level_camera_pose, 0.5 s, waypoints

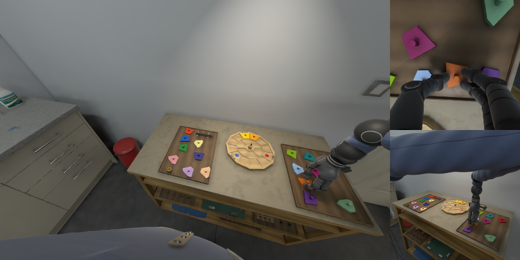R 591 670 299, 0 100 0, -26 0 -97, 22, tips 0 -23 176, 15 22 178, -15 22 178. Base. Camera 706, 0 70 71, 100 1 0
R648667325500600500474500403022t500500500i500500500m500500500 B500500500

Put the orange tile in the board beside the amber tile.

R648668325500600500474500403010t500504500i500492500m500492500
